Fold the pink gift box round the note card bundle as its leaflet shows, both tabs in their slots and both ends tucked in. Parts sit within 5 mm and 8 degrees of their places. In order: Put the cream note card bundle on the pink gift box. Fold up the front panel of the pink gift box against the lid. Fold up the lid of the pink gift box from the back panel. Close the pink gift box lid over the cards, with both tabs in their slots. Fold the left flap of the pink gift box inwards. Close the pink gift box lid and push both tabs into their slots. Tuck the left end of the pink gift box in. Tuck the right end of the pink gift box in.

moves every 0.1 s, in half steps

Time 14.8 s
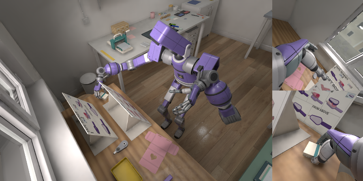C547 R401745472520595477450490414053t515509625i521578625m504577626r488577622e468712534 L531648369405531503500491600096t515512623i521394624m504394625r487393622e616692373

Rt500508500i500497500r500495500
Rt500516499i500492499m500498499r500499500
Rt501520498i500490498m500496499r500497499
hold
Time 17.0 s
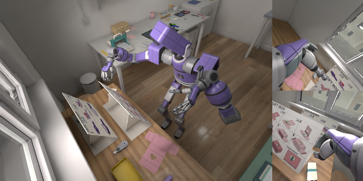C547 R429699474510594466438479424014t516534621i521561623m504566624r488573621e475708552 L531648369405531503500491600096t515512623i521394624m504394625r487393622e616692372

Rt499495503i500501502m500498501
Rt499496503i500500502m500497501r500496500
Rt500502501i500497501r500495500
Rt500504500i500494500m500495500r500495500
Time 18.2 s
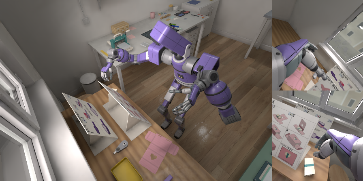C547 R423707482507594466428482433020t515529625i521563625m504565625r488565622e480713553 L531648369405531503500491600096t515512623i521394624m504394625r487393622e616692372

R499542506503560497500t500482500i500520500m500517500r500516500e536538498
R500544504503562497500t500482500i500519500m500518500r500520500
R500548504503564497500t500485500i500515500m500514500r500516500
R498550504502564496500
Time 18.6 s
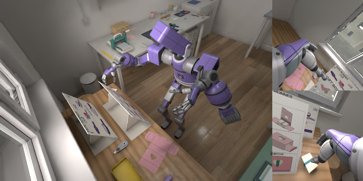C547 R423715483496595468407484467060t515510625i521585626m504585626r488584622e487720552 L531648369405531503500491600096t515512623i521394624m504394625r487393622e616692372

R499554502502562496500
R498564499502562496500
R500568496500558496500r500501500
R501566494498548495500
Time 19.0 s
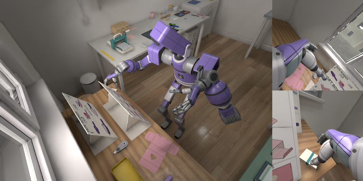C547 R422730484484595473402488518072t515503625i521591626m504590625r488591622e490727546 L531648369405531503500491600096t515512623i521394624m504394625r487393622e616692372

R501556494500534496500
R500532496501516498500
hold
hold
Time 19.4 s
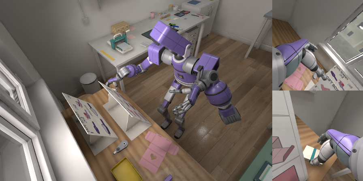C547 R422738483481595476406490533072t515503625i521591626m504590625r488591622e492730542 L531648369405531503500491600096t515512623i521394624m504394625r487393622e616692372

R500516500500500500500
R501532498500502500500
R503536499
R503532497
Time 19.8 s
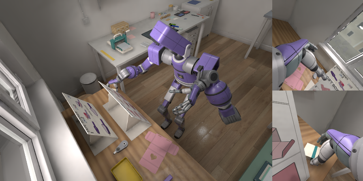C547 R422743482481595476407490534072t515503625i521591626m504590625r488591622e494732542 L531648369405531503500491600096t515512623i521394624m504394625r487393622e616692373

R501518498
R500506500
hold
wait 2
Rt500503500i500497500m500495500r500496500
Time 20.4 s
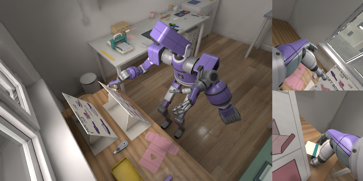C547 R422745482481595476407490534072t515503625i521591626m504590625r488591622e496733542 L531648369405531503500491600096t515512623i521394624m504394625r487393622e616692373

hold
Rt500503500m500495500r500496500
Rt500503500i500497500m500495500r500495500
Rt500503500m500495500r500495500
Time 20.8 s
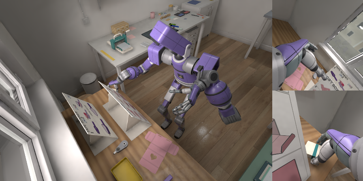C547 R422745482481595476407490534065t515506625i521588626m504584626r488586622e496733542 L531648369405531503500491600096t515512623i521394624m504394625r487393622e616692373

Rt500503500i500497500m500495500r500495500
Rt500503500i500497500m500495500r500495500
Rt500503500m500495500r500495500
Rt500503500i500497500m500495500r500495500
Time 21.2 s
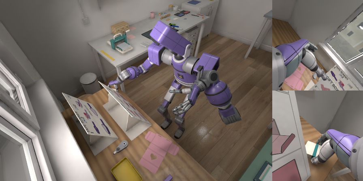C547 R422745482481595476407490534057t515509625i521584626m504579626r488581622e496733542 L531648369405531503500491600096t515512623i521394624m504394625r487393622e616692373

Rt500504500i500496500m500499500r500495500
Rt500499500r500495500
Ri500496500r500500499
Ri500495500
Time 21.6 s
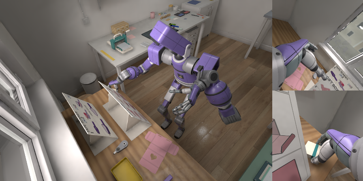C547 R422745482481595476407490534055t515509625i521580626m504578626r487576622e496733542 L531648369405531503500491600096t515512623i521394624m504394625r487393622e616692373

Ri500494500r500501500
R499490506i500494500
R497472516t500504499i500497499m500498499
R497454523500494500500t501515499i500493498m500496499r500498500
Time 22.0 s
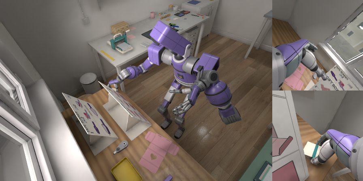C547 R422743484481595476407490534053t515507625i521575626m504577625r488577622e495732543 L531648369405531503500491600096t515512623i521394624m504394625r487393622e616692373

R499440526500482500500t501524497i500489497m500493498r500497499
R503442523500472500500t502526496i499486497m500493498r500496499
R506452516499466502500t501526496i499484497m500491498
R507460510501466503500
